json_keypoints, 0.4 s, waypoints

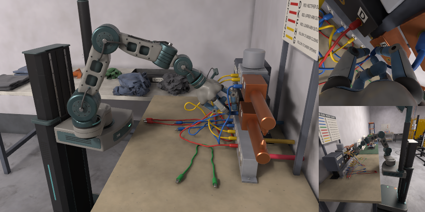R 638 55 166, 65 22 -73, 33 -94 1, 8, tips 0 -20 160, 27 0 157, 0 7 154, 23 0 98. Base. Camera 758 -962 601, -35 86 -38, 93 36 -2
{"arm": {"points": [560.1, 28.5, 253.0, 633.5, 68.4, 165.7, 643.0, 41.6, 166.1], "thumb": [0.0, -20.4, 160.5], "index": [26.9, 0.0, 157.3], "middle": [0.0, 7.0, 153.7], "ring": [23.4, 0.0, 98.2]}, "base": [0.0, 0.0, 0.000]}

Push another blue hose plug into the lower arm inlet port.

{"arm": {"points": [561.2, 29.0, 251.8, 631.6, 77.0, 164.5, 646.4, 35.8, 164.7], "thumb": [0.0, -22.6, 157.1], "index": [28.8, 0.0, 157.3], "middle": [0.0, 21.5, 154.8], "ring": [23.5, 0.0, 99.0]}}
